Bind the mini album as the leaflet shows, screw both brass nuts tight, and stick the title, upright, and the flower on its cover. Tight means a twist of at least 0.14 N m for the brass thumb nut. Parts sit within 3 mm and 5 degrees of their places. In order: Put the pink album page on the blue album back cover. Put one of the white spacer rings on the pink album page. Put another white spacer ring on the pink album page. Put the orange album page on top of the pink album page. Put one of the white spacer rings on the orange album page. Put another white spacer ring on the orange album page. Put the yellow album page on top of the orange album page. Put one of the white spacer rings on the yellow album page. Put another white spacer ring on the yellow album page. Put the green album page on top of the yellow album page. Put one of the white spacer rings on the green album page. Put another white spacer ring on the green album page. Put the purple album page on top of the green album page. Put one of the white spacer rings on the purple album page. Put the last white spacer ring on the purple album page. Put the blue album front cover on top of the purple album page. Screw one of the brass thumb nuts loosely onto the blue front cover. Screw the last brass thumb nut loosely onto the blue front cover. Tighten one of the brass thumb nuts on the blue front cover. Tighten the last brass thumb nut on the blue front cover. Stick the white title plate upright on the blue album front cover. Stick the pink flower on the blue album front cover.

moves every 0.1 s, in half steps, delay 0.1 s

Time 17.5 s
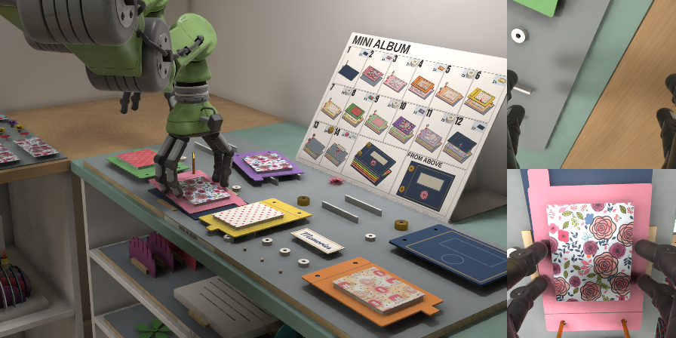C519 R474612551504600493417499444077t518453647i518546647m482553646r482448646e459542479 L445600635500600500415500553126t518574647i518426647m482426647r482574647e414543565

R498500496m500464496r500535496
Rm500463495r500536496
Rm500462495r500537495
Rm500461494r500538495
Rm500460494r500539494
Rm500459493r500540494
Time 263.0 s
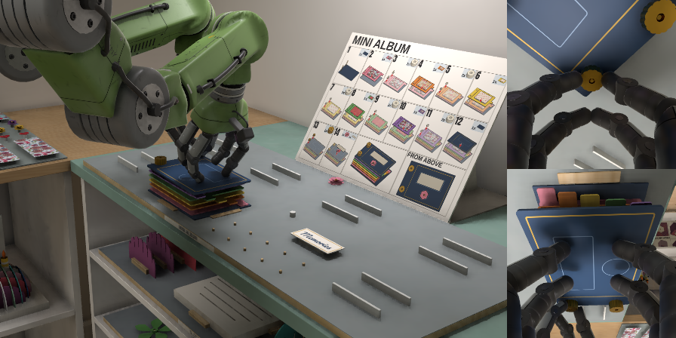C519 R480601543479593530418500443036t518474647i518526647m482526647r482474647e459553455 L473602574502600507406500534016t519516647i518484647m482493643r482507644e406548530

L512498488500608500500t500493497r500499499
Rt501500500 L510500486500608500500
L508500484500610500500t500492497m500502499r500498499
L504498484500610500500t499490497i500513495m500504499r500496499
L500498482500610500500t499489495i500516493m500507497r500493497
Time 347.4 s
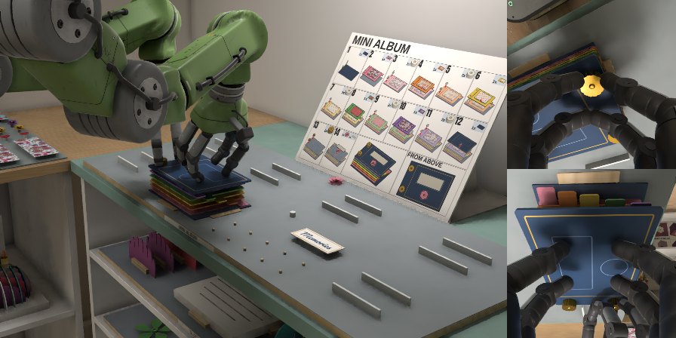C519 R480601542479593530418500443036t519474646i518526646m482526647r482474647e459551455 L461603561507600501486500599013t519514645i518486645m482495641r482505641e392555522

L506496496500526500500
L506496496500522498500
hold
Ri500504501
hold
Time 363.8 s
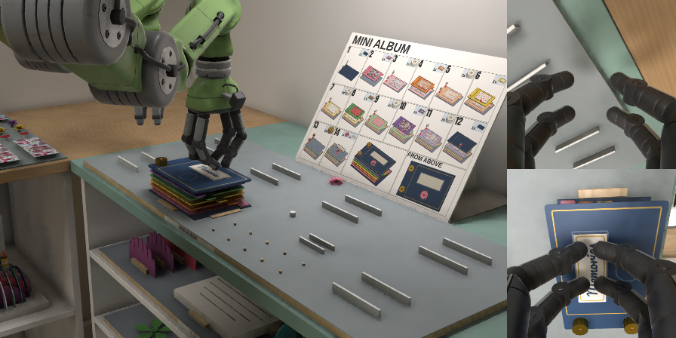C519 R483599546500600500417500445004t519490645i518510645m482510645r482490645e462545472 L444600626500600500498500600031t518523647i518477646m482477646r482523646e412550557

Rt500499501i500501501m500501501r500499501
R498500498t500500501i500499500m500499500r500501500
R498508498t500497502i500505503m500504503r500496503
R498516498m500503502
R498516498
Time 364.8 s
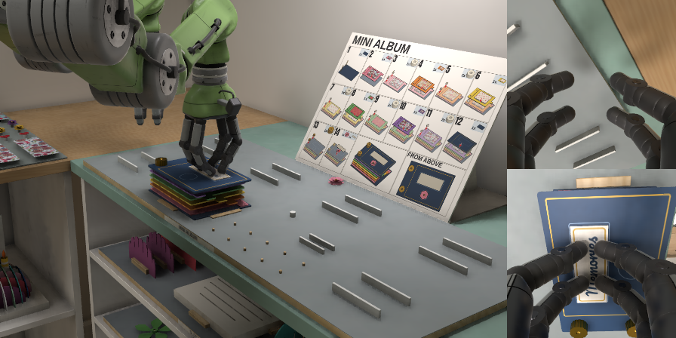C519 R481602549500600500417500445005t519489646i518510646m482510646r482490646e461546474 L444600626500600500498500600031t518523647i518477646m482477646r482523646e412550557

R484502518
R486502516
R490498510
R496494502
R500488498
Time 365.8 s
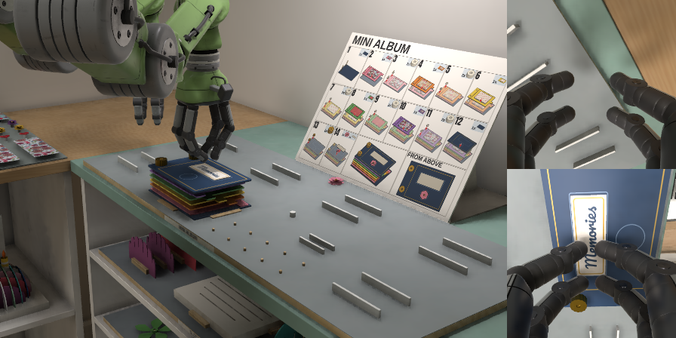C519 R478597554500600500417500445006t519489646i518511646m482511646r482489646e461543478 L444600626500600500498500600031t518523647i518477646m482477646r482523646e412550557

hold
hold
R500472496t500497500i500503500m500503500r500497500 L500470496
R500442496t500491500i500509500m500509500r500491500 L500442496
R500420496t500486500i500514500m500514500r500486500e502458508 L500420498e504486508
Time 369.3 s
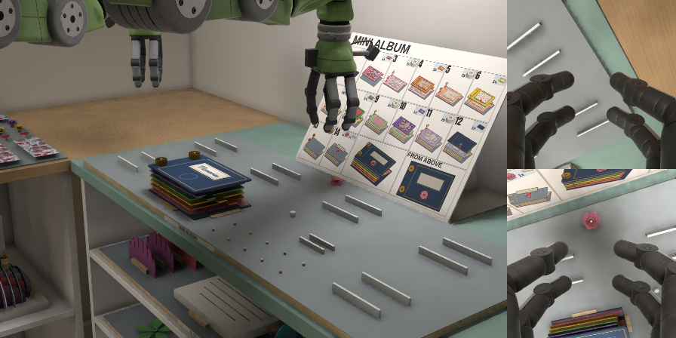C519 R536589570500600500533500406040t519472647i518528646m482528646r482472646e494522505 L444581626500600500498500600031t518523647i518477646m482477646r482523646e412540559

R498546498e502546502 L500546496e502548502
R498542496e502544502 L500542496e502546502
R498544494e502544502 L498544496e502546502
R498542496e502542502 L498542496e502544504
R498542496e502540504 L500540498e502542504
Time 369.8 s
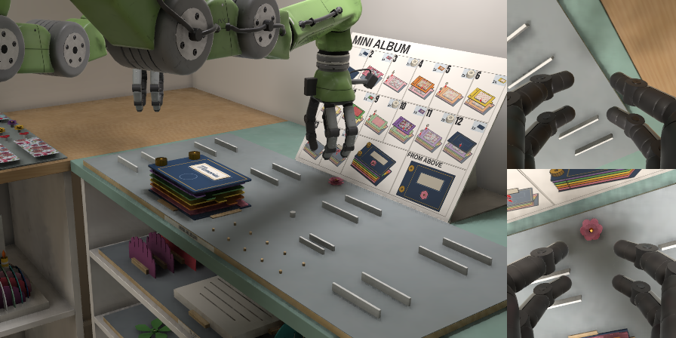C519 R536602570500600500533500406040t519472647i518528646m482528646r482472646e493535505 L444594626500600500498500600031t518523647i518477646m482477646r482523646e412553559

R500534498e502538504 L500534498e502538504
R500520496e502528502 L500520498e502526504
hold
hold
hold
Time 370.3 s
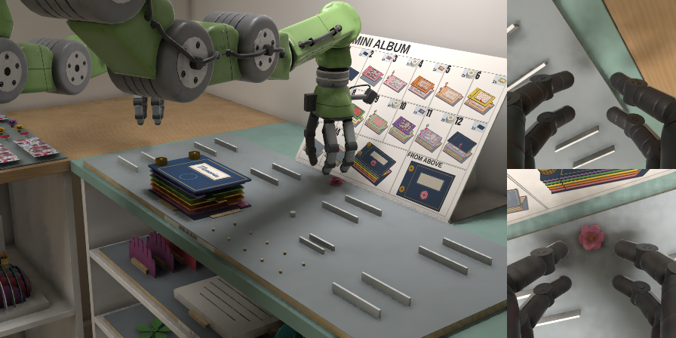C519 R536608570500600500533500406040t519472647i518528646m482528646r482472646e493543505 L444600626500600500499500600031t518523647i518477646m482477646r482523646e412560559

hold
hold
Rt500498501i500502501m500502501r500499501
Rt500489503i500511503m500511503r500490503
Rt500476504i500527504m500527504r500474504
Rt500464501i500538501m500538501r500461501
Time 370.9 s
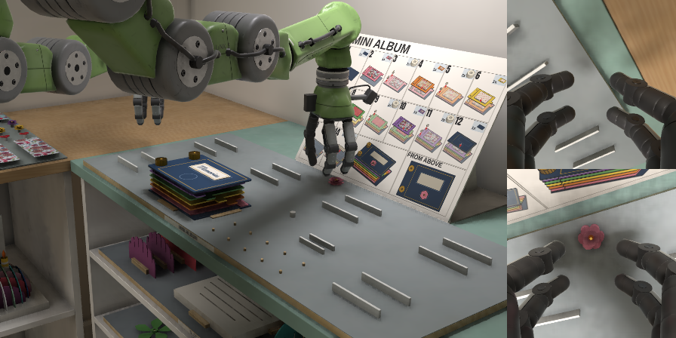C519 R536608570500600500533500406051t519466649i518533648m482533648r482467648e493543505 L444600626500600500498500600031t518523647i518477646m482477646r482523646e412560559

Rt500467498i500536497m500536497r500464497
Rr500477496
Rt500488497
hold
Rt500497499
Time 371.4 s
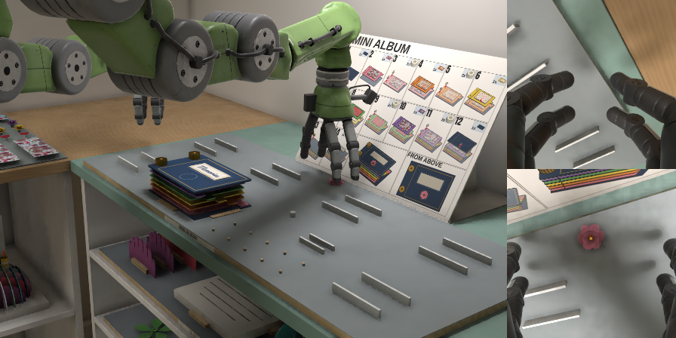C519 R536608570500600500533500406126t519427647i518573647m482573647r482427647e493543505 L444600626500600500498500600031t518523647i518477646m482477646r482523646e412560559

hold
Rt500508500i500496500m500496500r500504500
Rt500513500i500490500m500490500r500509500
Ri500488500m500488500r500511500
Rt500509499i500489499m500489499r500510499
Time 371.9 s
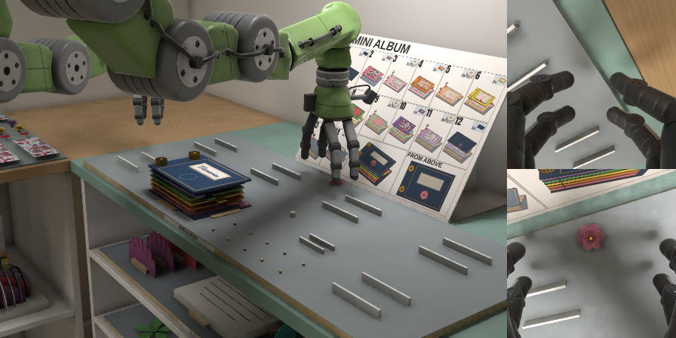C519 R536608570500600500533500406115t519435647i518567647m482567647r482433648e493543505 L444600626500600500498500600031t518523647i518477646m482477646r482523646e412560559

Rt500506499i500489499m500489499r500510499
Rt500505500i500489500m500489500r500510499
Rt500505500i500488500m500488500r500511500
Rt500506501i500487498m500487498r500512500
Rt500507500i500488494m500488494r500512495
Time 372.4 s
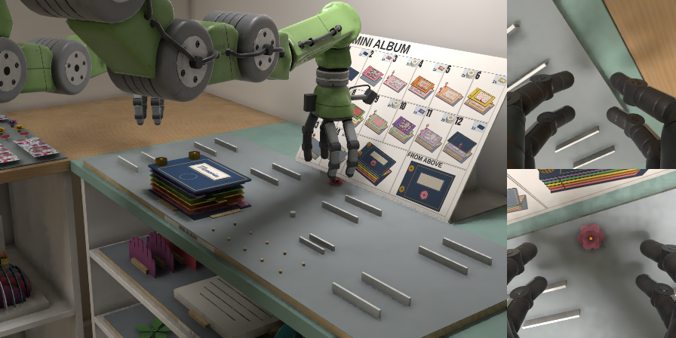C519 R536608570500600500533500406089t519445647i518550647m482549647r482449647e493543505 L444600626500600500498500600031t518523647i518477646m482477646r482523646e412560559

Rt500508500i500487488m500487488r500512491
Rt500508499i500488486m500488486r500513485
Rt500509496i500489490m500489490r500512488
Rt500509492i500497495m500497495r500509493
Rt500510488i500497498m500497498r500503497
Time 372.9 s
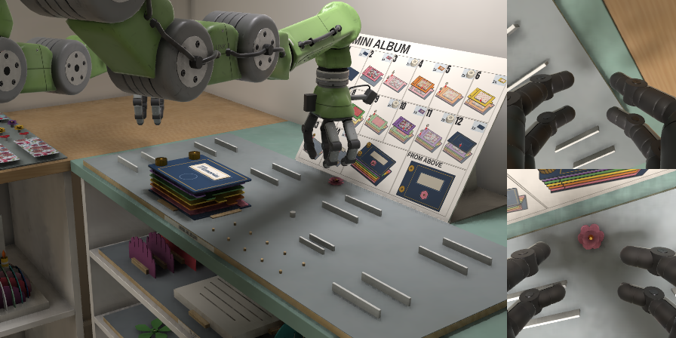C519 R536608570500600500533500406056t519458644i518530632m482530632r482469632e493543505 L444600626500600500498500600031t518523647i518477646m482477646r482523646e412560559

Rt500512487i500497499m500498499r500503499
Rt500510492i500497500m500497500
Rt500504501i500497499m500497499r500504499
Rt500493505i500499500m500499500r500501500
Rt500498499
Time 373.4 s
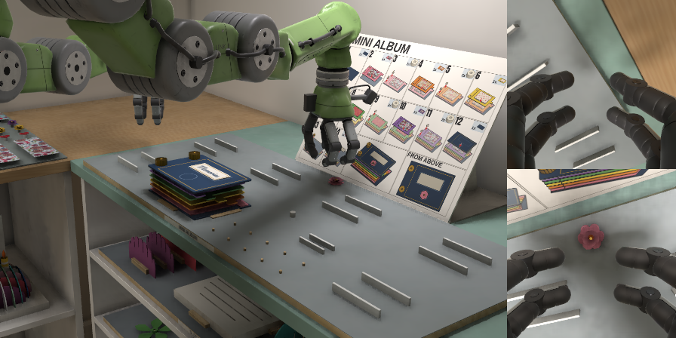C519 R536608570500600500533500406040t519471634i518527630m482527630r482474630e493543505 L444600626500600500498500600031t518523647i518477646m482477646r482523646e412560559

Rt500502496
hold
Rt500503498
Rt500502499
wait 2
Rt500501500
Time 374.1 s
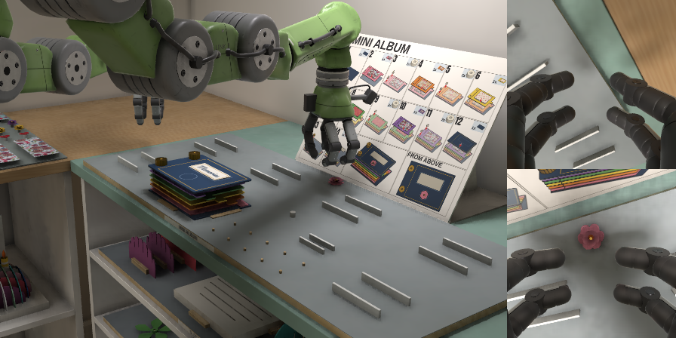C519 R536608570500600500533500406038t519473630i518527630m482527630r482474630e493543505 L444600626500600500498500600031t518523647i518477646m482477646r482523646e412560559

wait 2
R498516498
R498534498
R498540498
R500536498500500498500
R500532496
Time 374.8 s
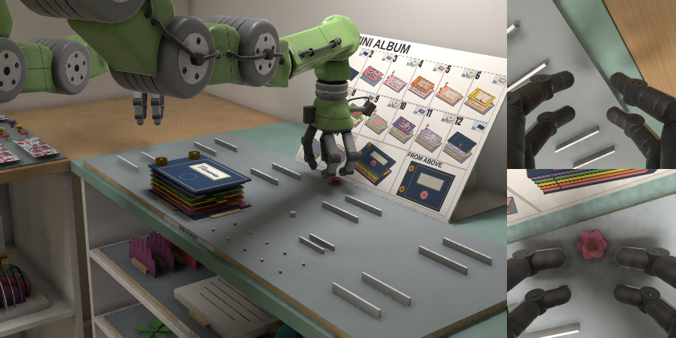C519 R536615570500600500533500406038t519473630i518527630m482527630r482474630e494545505 L444600626500600500498500600031t518523647i518477646m482477646r482523646e412560559

R498526496
R498514496
hold
hold
Rr500499500
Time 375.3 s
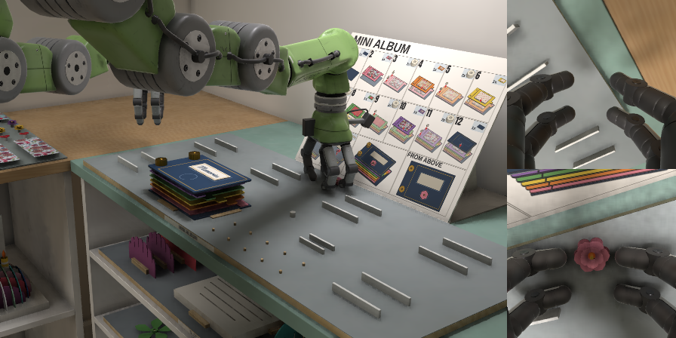C519 R536619570500600500533500406038t519473630i518527630m482527630r482474630e494546506 L444600626500600500498500600031t518523647i518477646m482477646r482523646e412560559

Rt500503500i500498500m500497500r500502500
Rt500505500i500495500m500495500r500505500
hold
Rt500503500i500495500m500495500r500505500
Rt500502500i500495500m500495500r500505500
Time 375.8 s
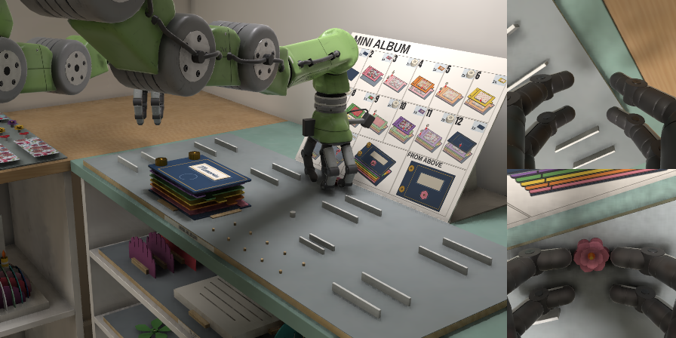C519 R536620570500600500533500406029t519477630i518523630m482523630r482478630e494547506 L444600626500600500498500600031t518523647i518477646m482477646r482523646e412560559

Rt500502500i500495500m500495500r500505500
Rt500503500i500495500m500495500r500505500
Rt500498500i500501500m500495500r500505500
Ri500501500m500495500r500505500
Rm500495501r500505501
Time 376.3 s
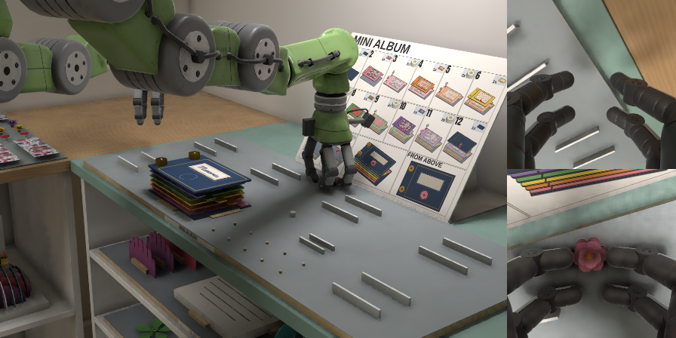C519 R536619570501600500533500406026t519478631i518520631m482516630r482485630e494547506 L444600626500600500498500600031t518523647i518477646m482477646r482523646e412560559

Rm500495500r500505500
Rm500495500r500505500
Rm500495500r500505500
Rm500495500r500505500
Rm500495500r500505500
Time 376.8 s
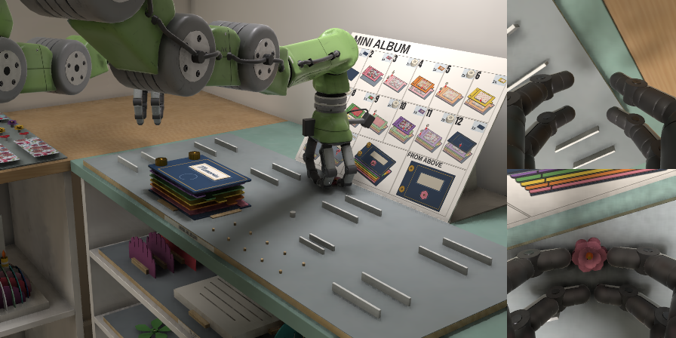C519 R536619570500600500533500406028t519477631i518520631m482509631r482492631e494547506 L444600626500600500498500600031t518523647i518477646m482477646r482523646e413560559

Rt500506499i500496498m500497498r500503498
Rt500512497i500488495m500491494r500509494
Rt500515494i500482491m500485489r500515489
Rt500514493i500481490m500483488r500516488
Rt500514493i500480490r500517489 L500498496
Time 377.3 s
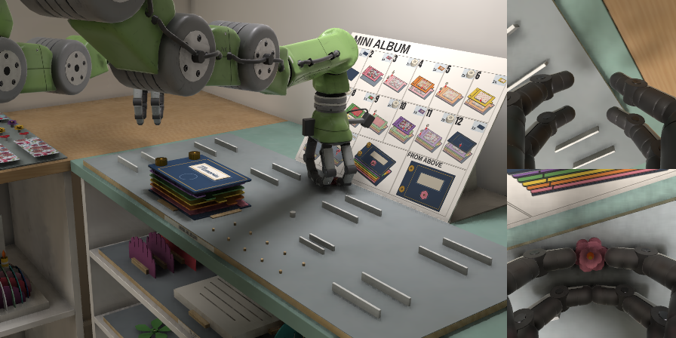C519 R536619571500600500534500406022t519481631i518519630m482506630r482494629e494546506 L444600626500600500498500600031t518523647i518477646m482477646r482523646e412560559

Rm500483489
R500498496
R500496496
R500494496
R500490496
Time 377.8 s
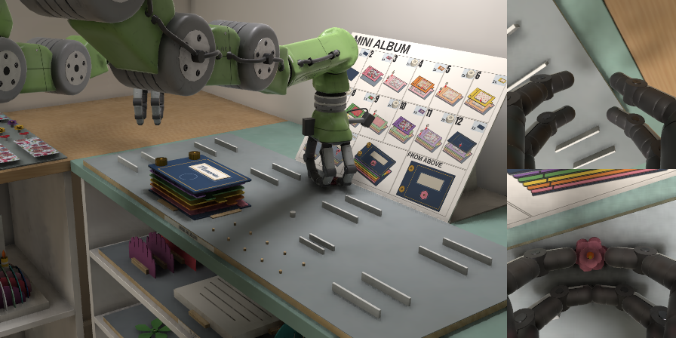C519 R536619570500600500534500406021t519481631i518518631m482506630r482494630e494546506 L444600626500600500498500600031t518523647i518477646m482477646r482523646e412560559

R500486496
R498486496
R498486496
R498486498
R498490496
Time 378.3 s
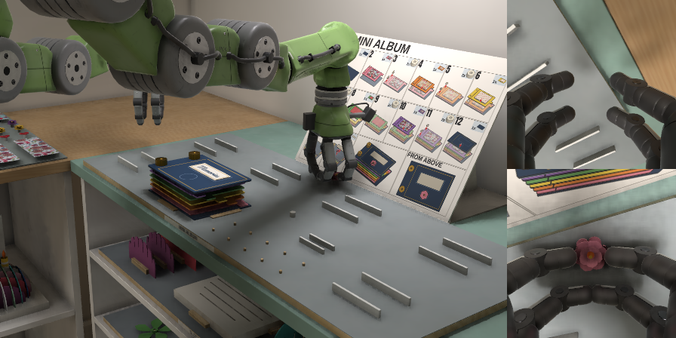C519 R536616570501600500533500406021t519481631i518518631m482506630r482494630e494546506 L444600626500600500498500600031t518523647i518477646m482477646r482523646e412560559

hold
R498498496
hold
R498496496
R498476496
R498454496
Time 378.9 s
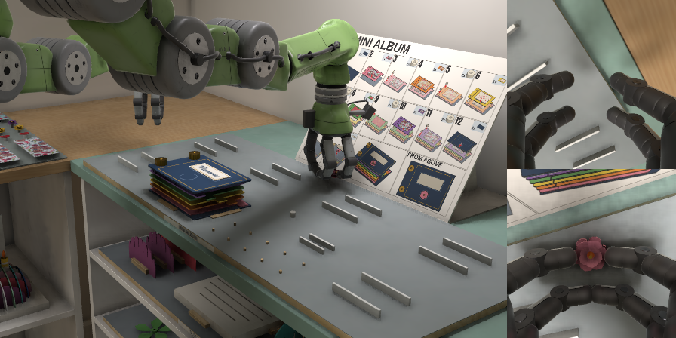C519 R536615570500600500533500406021t519481631i518518631m482506630r482494630e493545505 L444600626500600500498500600031t518523647i518477646m482477646r482523646e413560559

R494434494
R484426490
R456440480500508502500
R426464470498514502500
R406486461498518500500
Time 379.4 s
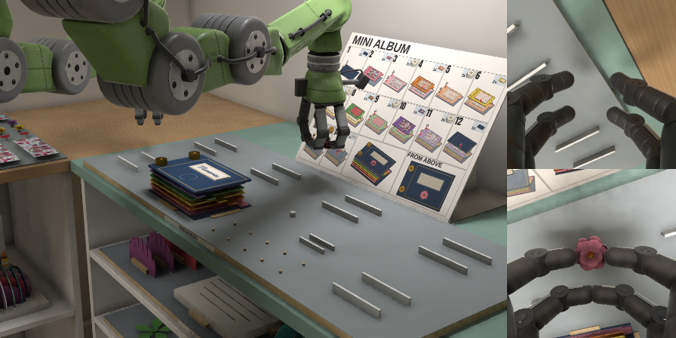C519 R530600568500600501530501405021t519482631i518518631m482506630r482494630e490543503 L444600626500600500498500600031t518523647i518477646m482477646r482523646e412560559

R400496459498518500500
R398500457498518502500
R400500457498518502500
R400502457498518502500
R400502459498518502500
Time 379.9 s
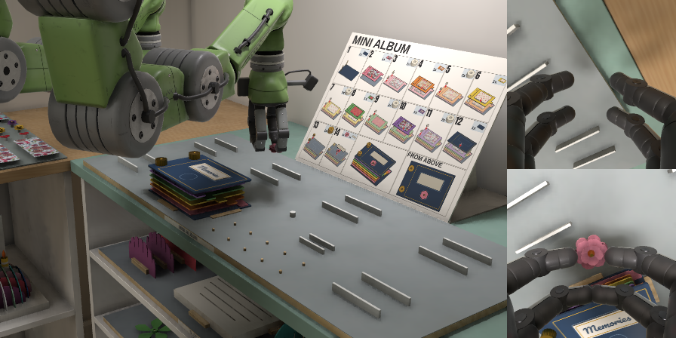C519 R504599558501600501514501401021t519482631i518518631m482506630r482494630e474554490 L444600626500600500498500600031t518523647i518477646m482477646r482523646e413560559

R400500459498518502500
R398502459496518502500
R398504459496516502500
R402506459498514502500
R420506465
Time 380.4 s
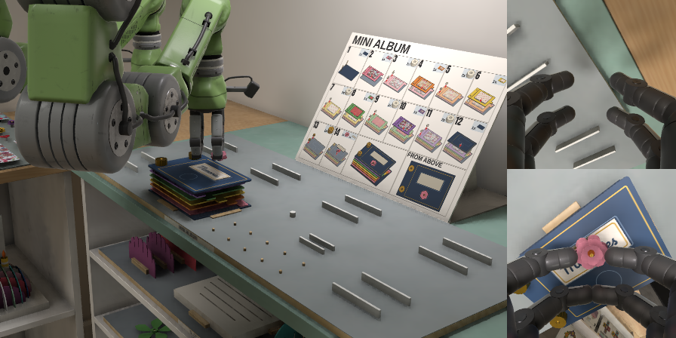C519 R477599548501600500499500400021t519482631i518518631m482506630r482494630e462559477 L444600626500600500498500600031t518523647i518477646m482477646r482523646e413560560

R440506474i500479487m500483488
R466506486
hold
R498500498
hold
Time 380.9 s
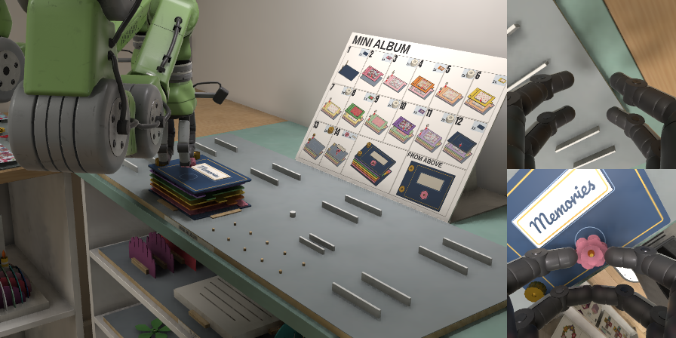C519 R467600544500600500497500400021t519482631i518518631m482506630r482494630e457562471 L444600626500600500498500600031t518523647i518477646m482477646r482523646e413560560

R498500496500502500500
R498510498500510500500
R498522500500518500500e500508500 Le500502502
R500524502500518500500e500508500
R500520500500512500500e500508500
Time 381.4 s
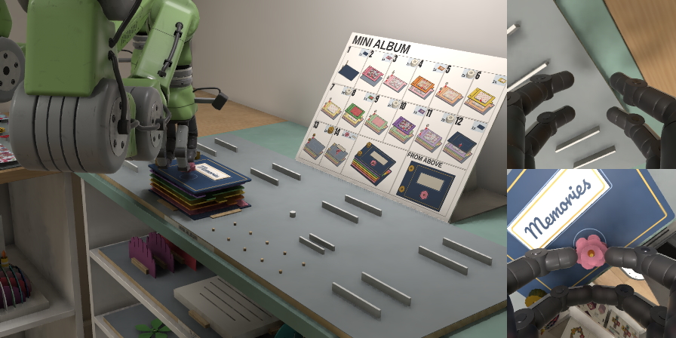C519 R467603544500600499488499401021t519482631i518518631m482506630r482494630e457563472 L444600626500600500498500600031t518523647i518477646m482477646r482523646e413561560

R500514498e500510500
R500510496502502500500e500506498
R498506496
Ri501480488
hold
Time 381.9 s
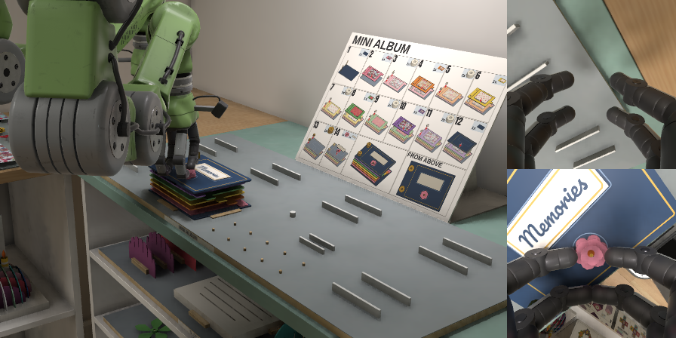C519 R467606545500600500484500401021t519482631i518518631m482506630r482494630e457564471 L444600626500600500498500600031t518523647i518477646m482477646r482523646e413561560

hold
hold
hold
hold
hold
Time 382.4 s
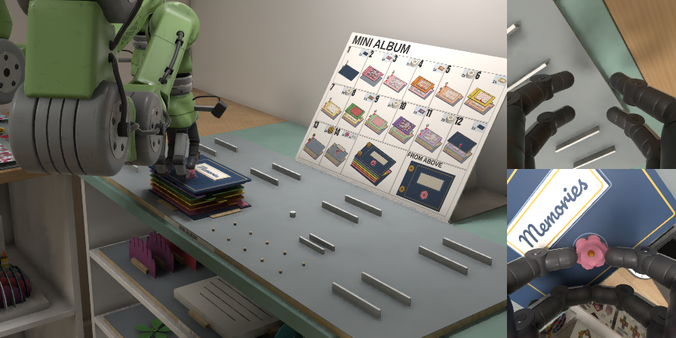C519 R467606545501600500484500401021t519482631i518518631m482506630r482494630e457564471 L444600626500600500498500600031t518523647i518477646m482477646r482523646e413561560

hold
Rt500508496i500487494m500489494r500511494
Rt500501499i500497499m500498499r500502499
Rt500499500i500501500m500501500r500499500
Rt500498500i500502500m500502500r500498500
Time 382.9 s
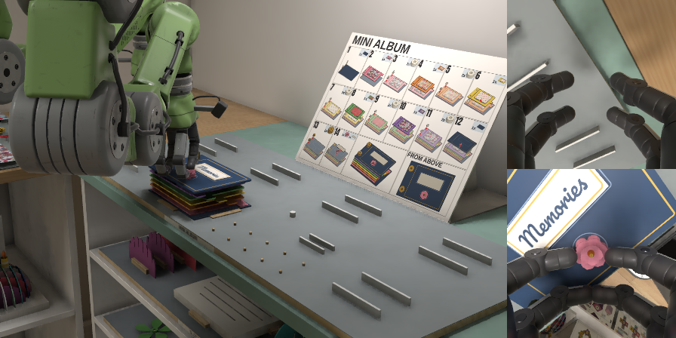C519 R467606545501600500484500401021t519481631i518518631m482506630r482494630e457564471 L444600626500600500498500600031t518523647i518477646m482477646r482523646e413561560

R500504498t500498500i500503501m500502500r500498500
Rt500497500i500503501m500502500r500498500
Rt500493501i500508500m500510500r500490500
Rt500490501i500513499m500518500r500481500
Rt500494500i500509499m500517500
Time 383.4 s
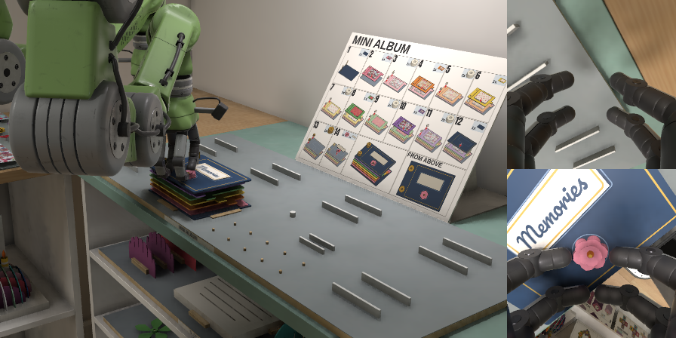C519 R467607545500600500484500401033t519475631i518524631m482512631r482488630e457565471 L444600626500600500498500600031t518523647i518477646m482477646r482523646e413561560

Rt500499500i500503500
Rt500502499i500498500
Ri500496500
hold
hold
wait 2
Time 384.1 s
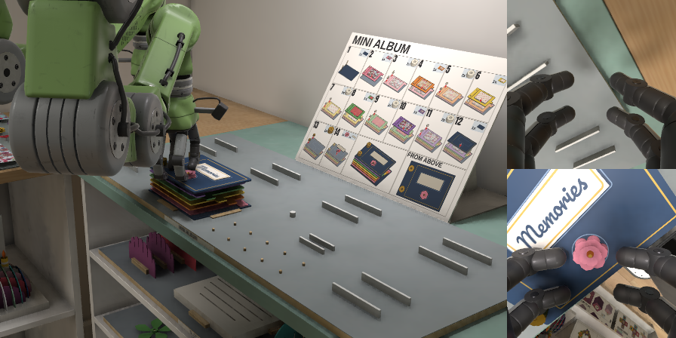C519 R467607545500600500484500401039t519473631i518527631m482527631r482473631e457565471 L444600626500600500498500600031t518523647i518477646m482477646r482523646e413561560

R500494498
R500490498
R500484498
R500480498
R500484498
hold
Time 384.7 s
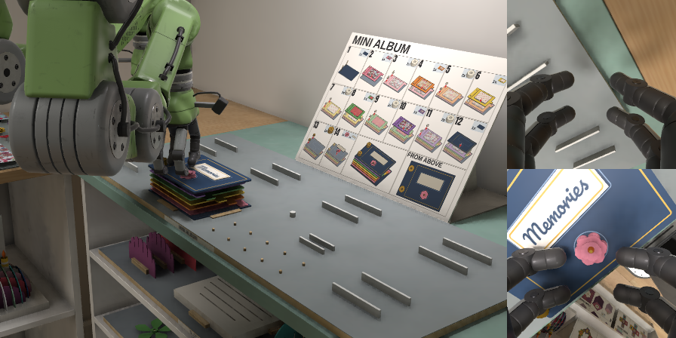C519 R467604545500600500484500401039t519473631i518527631m482527631r482473631e457563471 L444600626500600500498500600031t518523647i518477646m482477646r482523646e413561560

hold
hold
Rt500505500i500495500m500495500r500505500
hold
Ri500495500m500495500r500505500
Rt500502500i500495500m500495500r500505500
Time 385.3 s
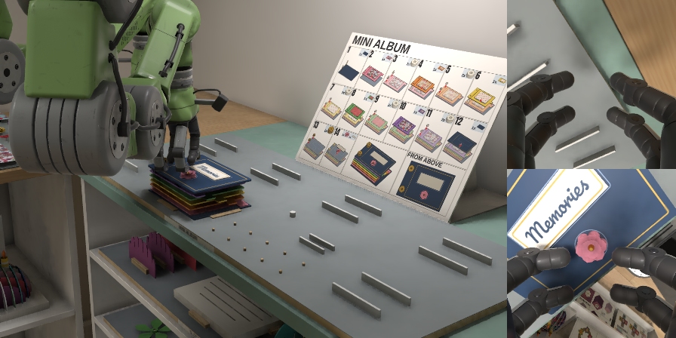C519 R467603545500600500484500401031t519477631i518523631m482523631r482477631e457562472 L444600626500600500498500600031t518523647i518477646m482477646r482523646e413561560

Rt500502500i500495500m500495500r500505500
Rt500502500i500495500m500495500r500505500
Rt500503500i500495500m500495500r500505500
Rt500504500i500495500m500495500r500505500
Rt500504500i500495500m500495500r500505500
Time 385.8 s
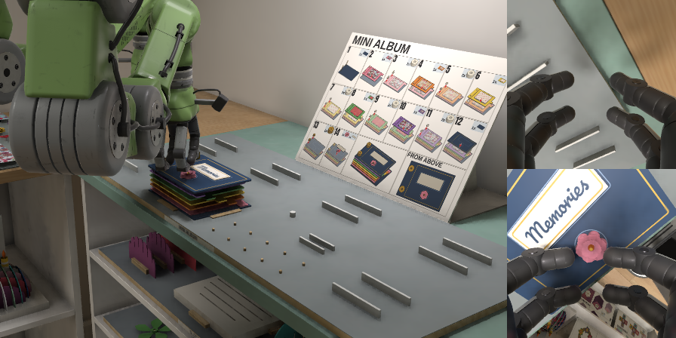C519 R467603545500600500484500401021t519480631i518517631m482516631r482484631e457562472 L444600626500600500498500600031t518523647i518477646m482477646r482523646e413561560

Rt500504500i500495500m500495500r500505500
Rt500504500i500495500m500495500r500505500
Rt500504500i500495500m500495500r500505500
Rt500504500i500495500m500495500r500505500
Rt500505500i500495500m500495500r500505500
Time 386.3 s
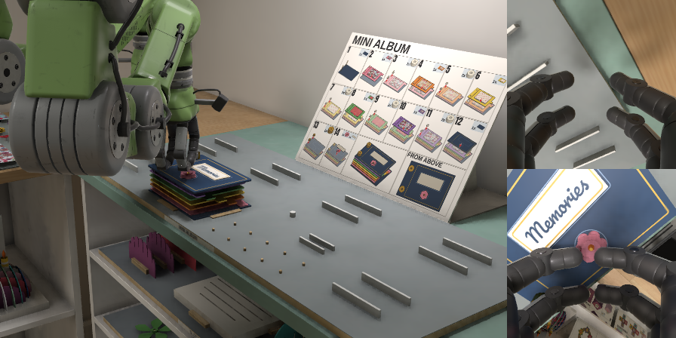C519 R467603545500600500484500401008t519486631i518510631m482509631r482491631e457562472 L444600626500600500498500600031t518523647i518477646m482477646r482523646e413561560

Rt500505500i500495500m500495500r500505500
Rt500505500
Rt500505500
Rt500503500m500498499r500502499
Rt500502498i500495498m500494497r500506497
Rt500504496i500491495m500490494r500510494
Rt500507495i500488492m500487492r500513492
R500502496
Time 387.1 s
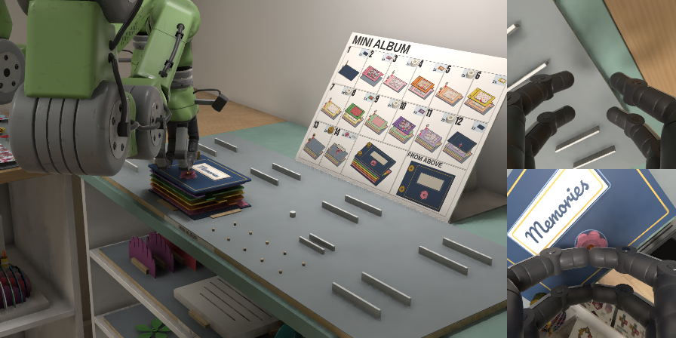C519 R467603545500600500484500401000t519493631i518504631m482506631r482494631e457562472 L444600626500600500498500600031t518523647i518477646m482477646r482523646e413561560

R500508496
R500510498
R500508498
R500506498
R500504498
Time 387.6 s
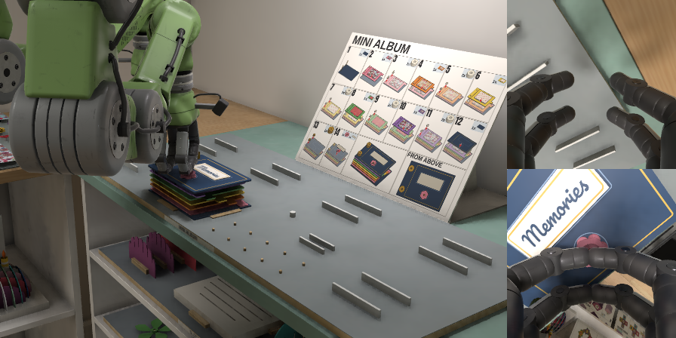C519 R467605545500600500484500401000t519493631i518504630m482506631r482494631e457563471 L444600626500600500498500600031t518523647i518477646m482477646r482523646e413561560

R500502498
hold
hold
hold
R498500496i500490494
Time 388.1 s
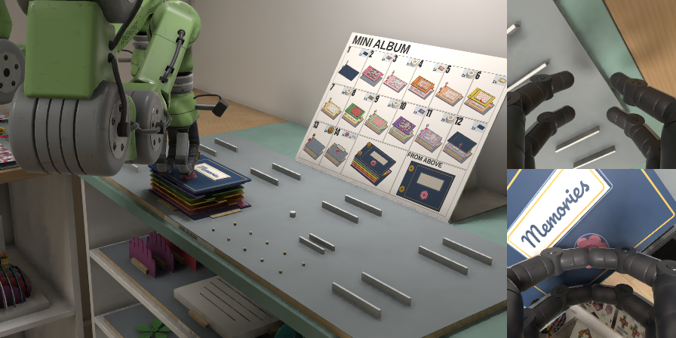C519 R467605545500600500484500401000t519493630i518504630m482506631r482494631e457564471 L444600626500600500498500600031t518523647i518477646m482477646r482523646e413561560

R498496496
R500490496
R500484498
R500486498
hold
